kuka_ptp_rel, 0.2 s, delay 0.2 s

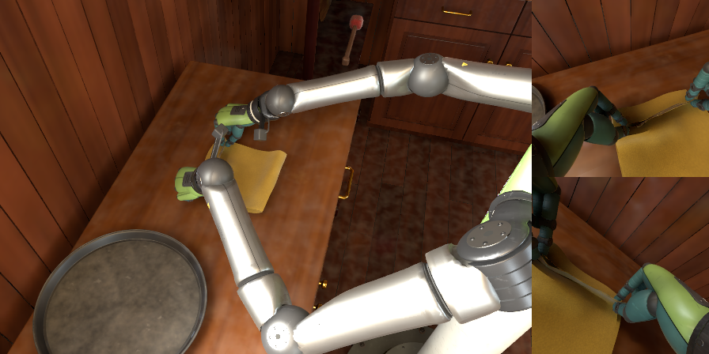R joints 78 -8 -97 39 59 -31 37, 737 157 31, 21 12 -97, 85 48 24, 0, tips 12 38 125, 17 51 126, 6 45 63, -10 42 56, -22 42 51. L joints 42 43 -36 86 45 -65 65, 665 288 35, 11 -47 -88, -87 -48 14, 0, tips 14 -36 125, 17 -51 126, 7 -45 63, -10 -43 56, -22 -42 51. Camera 66 687 927, 44 -45 -78, -72 -70 0

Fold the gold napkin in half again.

R: PTP_REL {A1 -0.42, A2 0.02, A3 1.16, A4 -0.03, A5 -0.83, A6 -0.36, A7 -0.46}
R: GRIP(31.8)
R: SET_thumb({thumb_x 0.1, thumb_y -4.8, thumb_z -0.3})
R: SET_index({index_x -0.2, index_y 4.9, index_z -1.0})
R: SET_middle({middle_x 0.0, middle_y -1.3, middle_z 2.1})
R: SET_ring({ring_x 0.0, ring_y 0.1, ring_z -0.9})
R: SET_little({little_x 0.0, little_y 0.0, little_z 1.2})
L: GRIP(32.4)
L: SET_thumb({thumb_x 0.3, thumb_y 4.8, thumb_z -0.1})
L: SET_index({index_x 0.2, index_y -4.1, index_z -0.7})
L: SET_middle({middle_x 0.0, middle_y -0.3, middle_z -1.1})
L: SET_ring({ring_x 0.1, ring_y 0.0, ring_z 0.2})
